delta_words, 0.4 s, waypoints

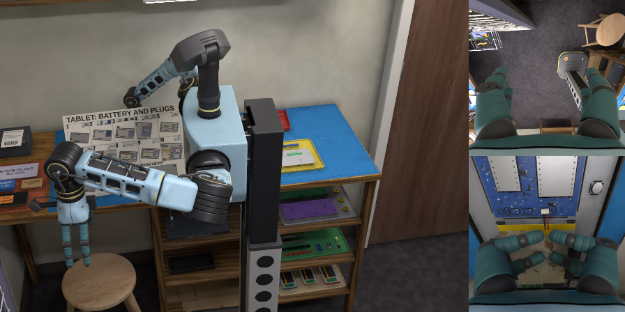R -386 1376 1977, -1 100 -1, 19 0 -98, 6, tips 19 -11 109, 19 11 109, -19 11 109, -19 -11 109. L -343 939 967, 0 100 0, -13 0 99, 112, tips 19 66 131, 19 -66 131, -19 -66 131, -19 66 131. Base. Camera 2227, 0 59 81, 100 -1 0

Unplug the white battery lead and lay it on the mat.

R down 1 tipaway 0 close 6t500503500i500497500m500496499r500504499 L right 0
